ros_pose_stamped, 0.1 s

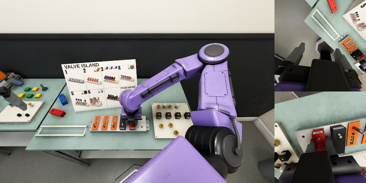R 343 -168 57, 0 0 -100, 57 82 0, 32. L 513 225 296, 0 0 -100, 0 -100 0, 94. Base. Head -34 49. Camera 114 -44 608, 55 -37 -75, -56 -83 0
right_pose: {position: {x: 0.3435, y: -0.1678, z: 0.0572}, orientation: {x: 0.298, y: 0.955, z: 0.000, w: 0.001}}
right_gripper: {position: 0.0319}
left_pose: {position: {x: 0.5130, y: 0.2252, z: 0.2956}, orientation: {x: 1.000, y: 0.000, z: 0.000, w: 0.000}}
left_gripper: {position: 0.0940}
base: {forward: 0.0000, left: 0.0000, turn_left: 0.000}
head: {pan: -0.600, tilt: 0.849}

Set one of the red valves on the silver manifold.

right_pose: {position: {x: 0.3443, y: -0.1685, z: 0.0549}, orientation: {x: 0.298, y: 0.955, z: 0.000, w: 0.001}}
right_gripper: {position: 0.0469}
left_pose: {position: {x: 0.5137, y: 0.2247, z: 0.2954}, orientation: {x: 1.000, y: 0.000, z: 0.000, w: 0.000}}
base: {forward: 0.0000, left: 0.0001, turn_left: 0.000}
head: {pan: -0.597, tilt: 0.847}
